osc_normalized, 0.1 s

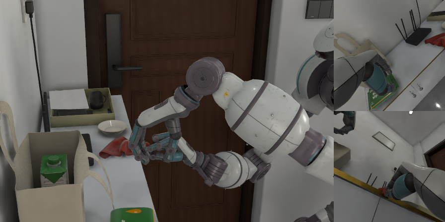R 834 5 963, 99 -5 -12, 11 -8 99, 0, tips 19 46 155, 25 63 155, 9 54 85. L 863 356 1130, 0 0 -100, -96 26 0, 34, tips 21 -31 153, 30 -85 155, 6 -85 154. Camera 1044 1404 1679, -18 -91 -37, -98 19 1

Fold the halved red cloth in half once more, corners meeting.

[-0.003, 0.000, -0.005, 0.000, 0.000, 0.000, 1.00, 0.000, 0.000, 0.000, 0.000, 0.000, 0.000, 0.000, 0.000, 0.000, 0.000, 0.000, 0.000, 0.000, 0.000, 0.000, 0.43, 0.000, 0.000, 0.000, 0.000, 0.000, 0.000, 0.000, 0.000, 0.000]
